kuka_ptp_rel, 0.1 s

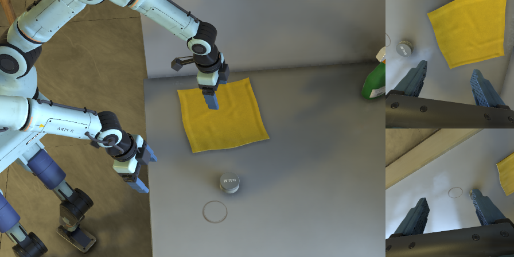R joints -43 47 -3 89 -33 33 36, 369 181 811, 24 23 -94, -46 88 10, 79. L joints 25 20 -8 89 -14 42 -3, 356 492 828, 15 12 -98, -40 91 5, 79. Torso joints 255. Camera 934 -295 2090, -36 43 -83, 77 64 -1

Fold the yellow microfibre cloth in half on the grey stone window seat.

R: PTP_REL {A1 -1.31, A2 1.38, A3 -0.40, A4 0.14, A5 -1.82, A6 -3.45, A7 -0.41}
R: GRIP(76.0)
L: PTP_REL {A1 -0.62, A2 1.00, A3 -1.00, A4 -0.22, A5 -0.08, A6 -2.28, A7 3.23}
L: GRIP(76.0)
